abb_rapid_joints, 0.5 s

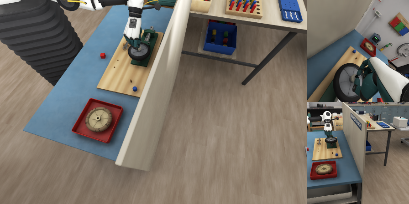R joints 57 11 33 -29 -103 109, 552 -445 117, 0 0 -100, -54 -84 0, 2, tips 18 34 107, 19 57 108, 7 45 63, -10 43 56, -22 42 51. Torso joints 360. Base. Camera 465 -1047 647, 12 44 -89, 96 -29 -2
MoveAbsJ [57.1,11.0,33.5,-28.6,-103.1,109.3], vmax, fine, tool0;
g_MoveTo 1.8;
Set_thumb [17.8,34.2,106.6];
Set_index [19.4,57.4,108.0];
Set_middle [6.6,44.6,63.4];
Set_ring [-10.2,43.4,56.3];
Set_little [-22.0,42.1,51.2];
Set_torso [360.2];
Set_base [0.0,0.0,0.0];

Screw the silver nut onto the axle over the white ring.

MoveAbsJ [48.4,11.3,48.7,-29.6,-100.2,93.9], vmax, fine, tool0;
g_MoveTo 6.1;
Set_thumb [17.7,30.1,107.2];
Set_index [18.6,60.5,108.1];
Set_middle [6.6,44.6,63.3];
Set_ring [-10.6,42.9,56.6];
Set_little [-21.6,42.1,51.2];
Set_base [0.0,-0.2,0.0];
